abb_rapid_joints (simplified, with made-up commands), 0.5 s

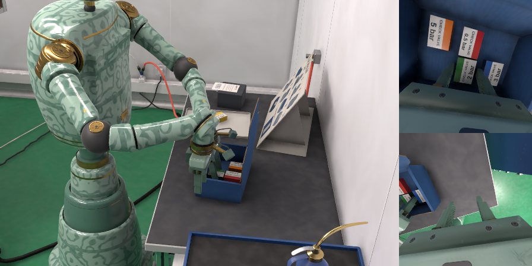R joints 67 42 -62 81 109 -119 71, 528 -294 1003, -1 0 -100, 5 -100 0, 50. L joints 63 -2 -84 61 72 -89 96, 514 -44 880, 26 0 -97, 6 -100 2, 52. Torso joints 414. Base. Camera 864 -1487 1912, -24 83 -51, 96 29 3
T_ROB_R: MoveAbsJ [66.9,41.6,-61.7,81.0,109.3,-118.5,70.6], v10, fine, tool0;
T_ROB_R: g_MoveTo 49.7;
T_ROB_L: MoveAbsJ [63.3,-2.4,-83.9,60.9,72.2,-89.3,96.5], v10, fine, tool0;
T_ROB_L: g_MoveTo 52.1;
Set_torso [413.8];
Set_base [0.0,0.0,0.0];

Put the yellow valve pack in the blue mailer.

T_ROB_L: MoveAbsJ [64.1,-1.2,-83.2,63.6,73.6,-91.7,98.1], v30, fine, tool0;
Set_base [0.1,0.0,0.0];
